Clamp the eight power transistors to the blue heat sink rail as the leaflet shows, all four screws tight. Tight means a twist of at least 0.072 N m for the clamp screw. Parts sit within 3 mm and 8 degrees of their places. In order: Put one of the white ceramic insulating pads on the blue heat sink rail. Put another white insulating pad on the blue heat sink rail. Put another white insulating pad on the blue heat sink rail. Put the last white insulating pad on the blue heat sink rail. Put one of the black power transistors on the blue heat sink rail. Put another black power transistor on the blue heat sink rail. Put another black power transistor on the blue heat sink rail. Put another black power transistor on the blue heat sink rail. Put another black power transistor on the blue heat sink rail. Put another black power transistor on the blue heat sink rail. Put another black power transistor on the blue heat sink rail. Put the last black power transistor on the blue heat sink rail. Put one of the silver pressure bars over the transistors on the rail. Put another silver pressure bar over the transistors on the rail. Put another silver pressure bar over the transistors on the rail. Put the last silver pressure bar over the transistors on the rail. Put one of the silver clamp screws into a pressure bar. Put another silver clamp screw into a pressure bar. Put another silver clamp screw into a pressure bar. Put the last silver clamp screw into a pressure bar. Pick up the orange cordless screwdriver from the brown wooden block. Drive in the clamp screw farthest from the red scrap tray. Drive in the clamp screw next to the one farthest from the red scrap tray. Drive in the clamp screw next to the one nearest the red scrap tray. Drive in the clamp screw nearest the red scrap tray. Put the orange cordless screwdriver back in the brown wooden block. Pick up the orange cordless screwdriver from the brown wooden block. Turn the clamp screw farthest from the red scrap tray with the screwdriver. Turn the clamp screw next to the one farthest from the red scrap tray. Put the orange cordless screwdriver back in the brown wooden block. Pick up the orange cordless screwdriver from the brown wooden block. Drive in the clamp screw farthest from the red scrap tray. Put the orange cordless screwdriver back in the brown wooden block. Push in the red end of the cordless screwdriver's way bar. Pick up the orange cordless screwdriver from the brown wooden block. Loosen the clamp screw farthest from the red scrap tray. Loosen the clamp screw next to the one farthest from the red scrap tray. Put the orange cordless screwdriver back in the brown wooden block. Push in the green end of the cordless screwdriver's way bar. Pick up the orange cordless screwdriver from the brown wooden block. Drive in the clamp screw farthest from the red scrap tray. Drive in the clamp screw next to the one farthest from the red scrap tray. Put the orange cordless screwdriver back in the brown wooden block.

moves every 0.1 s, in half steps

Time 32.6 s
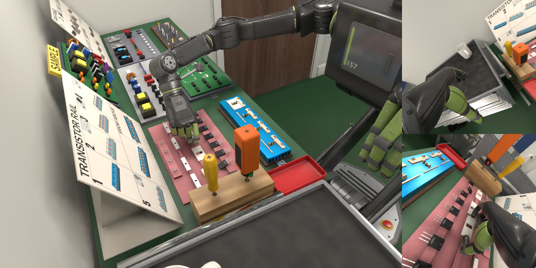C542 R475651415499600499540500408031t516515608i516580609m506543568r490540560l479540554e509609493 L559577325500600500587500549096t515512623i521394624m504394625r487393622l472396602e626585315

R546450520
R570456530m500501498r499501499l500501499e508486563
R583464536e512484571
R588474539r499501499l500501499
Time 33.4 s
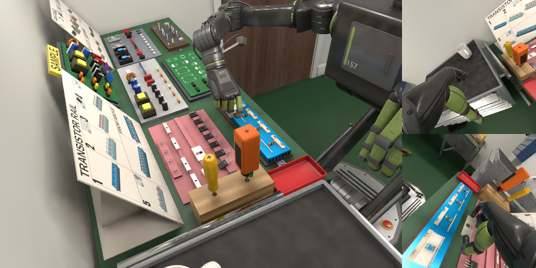C542 R509641427499600499540500408032t516515608i516580609m506544565r490542558l478541552e516605520 L559577325500600500587500549096t515512623i521394624m504394625r487393622l472396602e625585315

R564524524
R540528514
R519520508
hold
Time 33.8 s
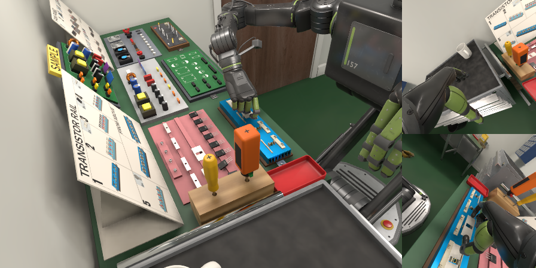C542 R519646431499600499540500408032t516515608i516580609m506544565r490542558l478541552e519607525 L559577325500600500587500549096t515512623i521394624m504394625r487393622l472396602e625585315

hold
hold
hold
R501502502
R503506503
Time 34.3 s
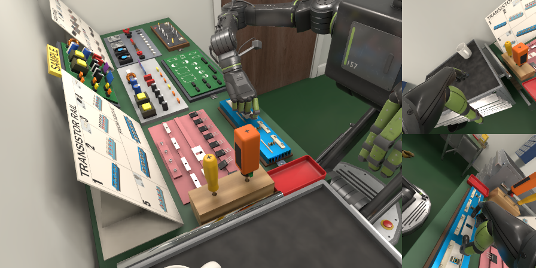C542 R519647431500600499540500408032t516515608i516580609m506544565r490542558l478541552e519607525 L559577325500600500587500549096t515512623i521394624m504394625r487393622l472396602e625585315

R503506503
R502504501
R502504501
hold
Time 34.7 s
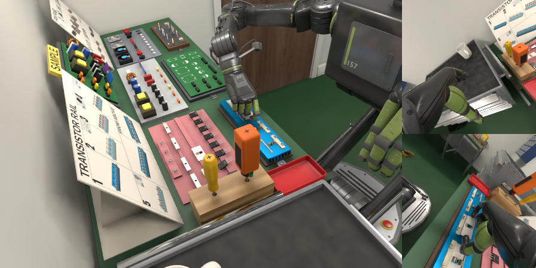C542 R519648431499600499540500408032t516515608i516580609m506544565r490542558l478541552e519608526 L559577325500600500587500549096t515512623i521394624m504394625r487393622l472396602e625585315

R498500501
R496498501
R496500499e498492499
Re499494502
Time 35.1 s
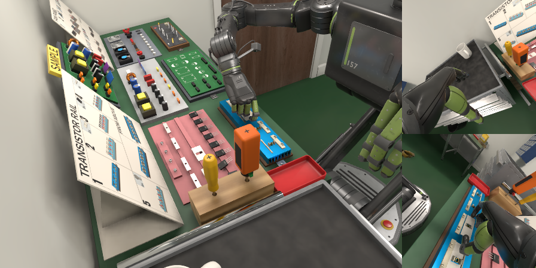C542 R518649431500600499540500408032t517515608i516580609m506544565r490542558l478541552e519607526 L559577325500600500587500549096t515512623i521394624m504394625r487393622l472396602e625585315

R500502500
R502504501
R504504501
R506504502
